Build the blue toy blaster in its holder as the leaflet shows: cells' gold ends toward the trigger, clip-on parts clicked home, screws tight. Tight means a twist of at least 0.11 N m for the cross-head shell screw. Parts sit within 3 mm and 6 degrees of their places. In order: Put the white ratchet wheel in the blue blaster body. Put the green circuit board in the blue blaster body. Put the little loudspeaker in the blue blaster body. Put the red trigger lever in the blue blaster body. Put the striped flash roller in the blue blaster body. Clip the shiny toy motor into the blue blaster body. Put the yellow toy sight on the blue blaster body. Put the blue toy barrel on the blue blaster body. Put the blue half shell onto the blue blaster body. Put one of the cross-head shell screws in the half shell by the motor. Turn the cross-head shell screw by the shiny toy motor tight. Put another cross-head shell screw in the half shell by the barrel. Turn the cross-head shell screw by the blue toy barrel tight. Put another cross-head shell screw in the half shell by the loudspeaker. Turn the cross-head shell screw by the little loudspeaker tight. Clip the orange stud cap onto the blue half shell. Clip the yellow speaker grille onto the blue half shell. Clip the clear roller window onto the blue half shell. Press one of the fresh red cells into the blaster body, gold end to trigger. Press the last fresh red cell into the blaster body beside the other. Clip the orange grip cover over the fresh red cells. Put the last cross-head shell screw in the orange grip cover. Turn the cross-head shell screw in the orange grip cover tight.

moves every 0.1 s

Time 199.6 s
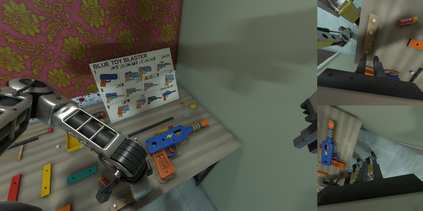C545 R580566284500600500589500454016e616488226 L484624278500600500454500589020e421553310 E512545

L501514491499501500500
L501512495
L500509499
hold
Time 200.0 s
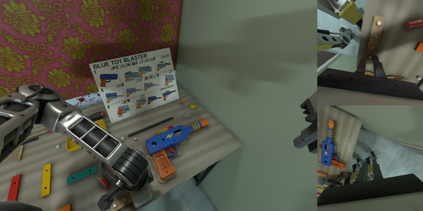C545 R580566284500600500589500454016e616488226 L484629276500600499455500589020e422557309 E512545

hold
hold
L501501501
L501503501
hold
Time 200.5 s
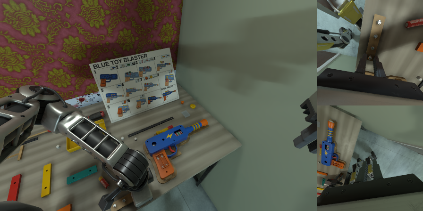C545 R580566284500600500589500454016e616488226 L484630276500600499455501589020e422557309 E512545

hold
hold
L500500500500500500495
hold
L500500500500500500495
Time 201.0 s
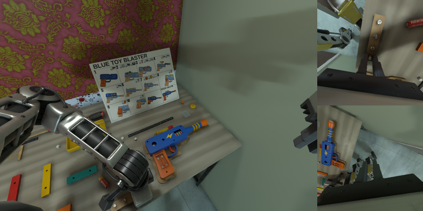C545 R580566284500600500589500454016e616488226 L484630276500600499455501589015e422558309 E512545

hold
L500499500500500500497
hold
L500500500
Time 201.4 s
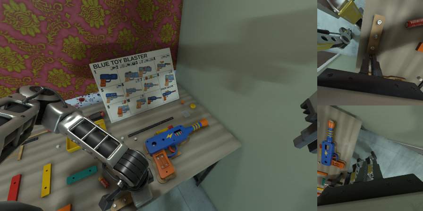C545 R580566284500600500589500454016e616488226 L484630276500600499455501589008e422557309 E512545

hold
L500500500500500500497
L500500500500500500505
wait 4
L500498500
L500496500
L500495500
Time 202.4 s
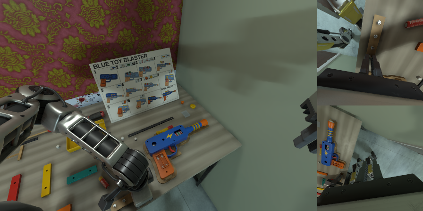C545 R580566284500600500589500454016e616488226 L484629276500600499455501589008e422557309 E512545

L500495500
L500494500
L499493500
L499492500e501493502
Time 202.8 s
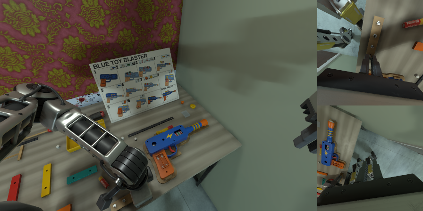C545 R580566284500600500589500454016e616488226 L484626276500600499455501589008e422556309 E512545

L500491501500498500500
L504488506500492500500
L508486512500486501500
L510486516500483500500
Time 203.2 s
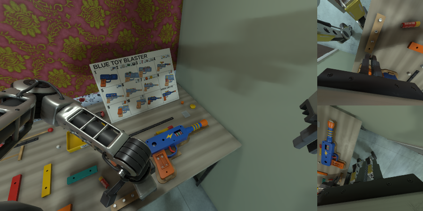C545 R579568284500600500589500454016e615490225 L486623280500600499442500582008e422555310 E512545

L510486517501482500500
L509488515501481500500
L508491514500482500500
L508496513500482500500
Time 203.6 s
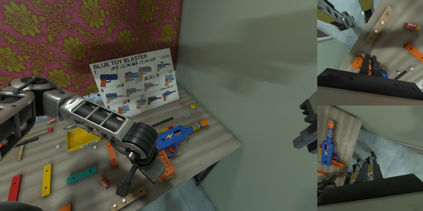C545 R579568284500600500589500454016e615490225 L490618286500600500422500562008e422554311 E512545

L509499513500481500500
L509499512500481500500e505500501
L509499512500482500500e505499502
L509500513501482500500
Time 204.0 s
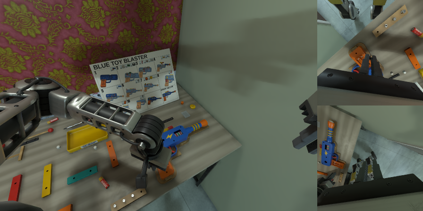C545 R579568284500600500589500454016e615490226 L494618292500600500407500538008e424554311 E512545

L509500512500482500500
L509500512500481499500
L509500512500481500500
L509500512500482500500
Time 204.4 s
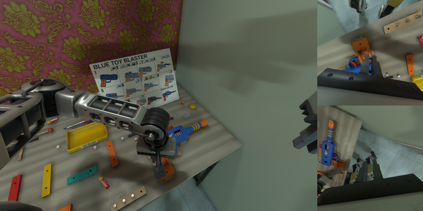C545 R579568284500600500589500454016e615490226 L498618297500600500400500510008e427556311 E512545

L509500513500482500500
L509499513501482500500
L509499512501481500500
L509499512500481500500
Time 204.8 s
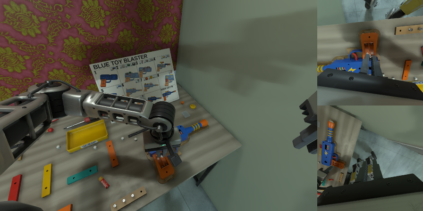C545 R579568284500600500589500454016e615490226 L502617303500600500402500481008e430557311 E512545

L509500511500482500500
L508500511500482500500
L508499511500482500500
L508499512500481500500
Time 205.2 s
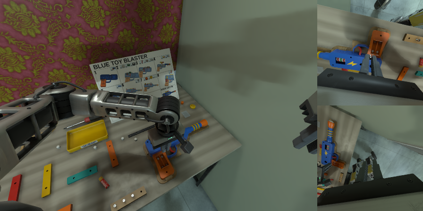C545 R579568284500600500589500454016e615490226 L505617308500600500411500454008e433559312 E512545

L508499513500481499500
L508499512500482499500
L509499512501482500500e509499502
L509500512501481500500e510498502
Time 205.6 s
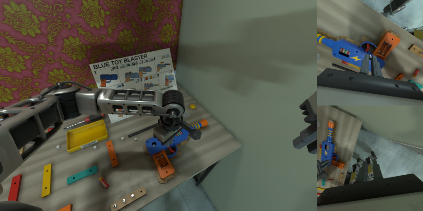C545 R579568284500600500589500454016e615490225 L509617313500600500428500431008e437559312 E512545

L509499512500481500500
L509500512500482500500
L509501512500482500500
L508504512500482500500
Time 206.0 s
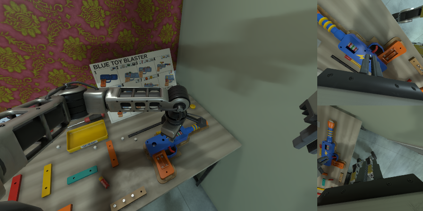C545 R579568284500600500589500454016e615490226 L513617319500600500450500413008e441560312 E512545

L507508511500482500500
L505508508500486500500
L503505505500491500500
hold
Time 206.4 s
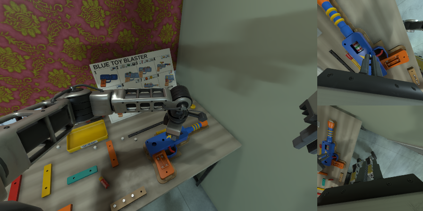C545 R579568284500600500589500454016e615490226 L515620322500600500467500406008e444562311 E512545

L500501500
hold
L500500500
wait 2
L501501500
L501502500
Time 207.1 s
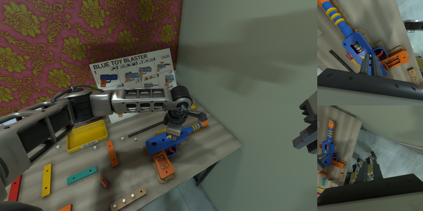C545 R579568284500600500589500454016e615490226 L515620322500600500467500406008e444562311 E512545

L501503500
L501503500
L501503500
L501502500
